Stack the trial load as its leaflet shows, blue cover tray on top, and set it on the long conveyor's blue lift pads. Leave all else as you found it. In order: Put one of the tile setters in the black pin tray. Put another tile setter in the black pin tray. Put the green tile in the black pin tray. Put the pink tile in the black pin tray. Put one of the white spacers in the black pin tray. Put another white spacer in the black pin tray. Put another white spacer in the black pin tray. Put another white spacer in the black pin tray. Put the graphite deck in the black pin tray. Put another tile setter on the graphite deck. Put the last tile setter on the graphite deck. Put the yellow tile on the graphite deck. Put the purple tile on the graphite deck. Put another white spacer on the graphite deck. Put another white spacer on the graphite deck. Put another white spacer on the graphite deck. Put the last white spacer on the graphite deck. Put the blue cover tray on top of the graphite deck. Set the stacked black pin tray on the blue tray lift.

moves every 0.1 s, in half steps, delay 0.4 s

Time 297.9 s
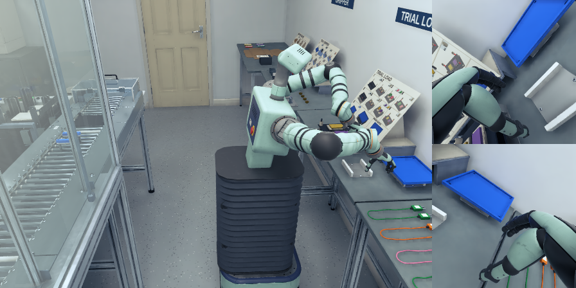C528 R660685536499597524600502498070t513498605i518580606m503581605e582625477 L658684596499599516400501491070t513502604i517420605m503419605e640617657

R516502506 L516502506
R540510503 L540510503
R572522499 L572522499
R599530502 L599532502
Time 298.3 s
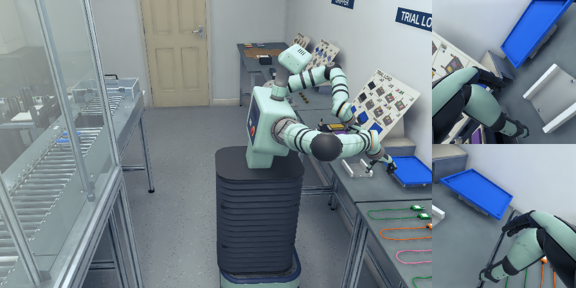C528 R660686534499597525600502497070t513498605i518580606m503581605e582625477 L658684594499599516400501491070t513502604i517420605m503419605e640617657

R615536505 L615536505
R618536507 L619536506
R614534506 L615534508
R605530504498502496500 L605530507
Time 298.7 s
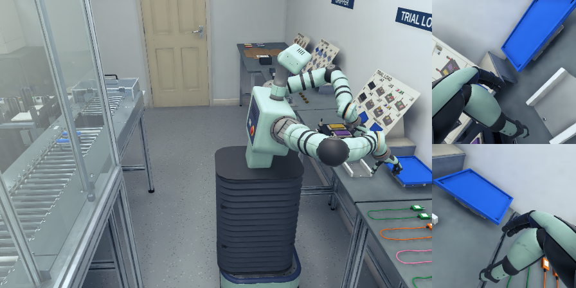C528 R669689535498597525600502498070t513498605i518580606m503581605e591631477 L667687595499599516400500491070t513502604i517420605m503419605e643623658

R578522504 L580522506
R550512504 L550514504
R523504501 L521504503
hold
